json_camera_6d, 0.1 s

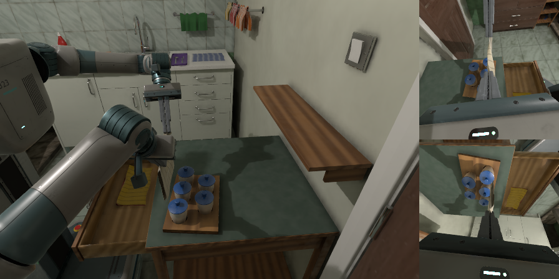R -137 64 654, 5 32 95, -100 -1 5, 2. L -150 -35 805, 14 97 -19, -98 11 -14, 2. Base. Camera 1437, -2 -84 -54
{"right": {"position": [-0.137, 0.064, 0.654], "rotation": [-0.025, 0.947, -0.321, -0.999, -0.008, 0.052], "gripper": 0.002}, "left": {"position": [-0.150, -0.035, 0.805], "rotation": [0.112, -0.201, -0.973, -0.984, 0.111, -0.136], "gripper": 0.002}, "base": [0.000, 0.000, 0.000]}

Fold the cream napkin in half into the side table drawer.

{"right": {"position": [-0.136, 0.064, 0.655], "rotation": [-0.026, 0.947, -0.322, -0.999, -0.010, 0.052], "gripper": 0.000}, "left": {"position": [-0.149, -0.034, 0.805], "rotation": [0.113, -0.201, -0.973, -0.984, 0.110, -0.137], "gripper": 0.000}, "base": [-0.051, 0.000, -0.002]}
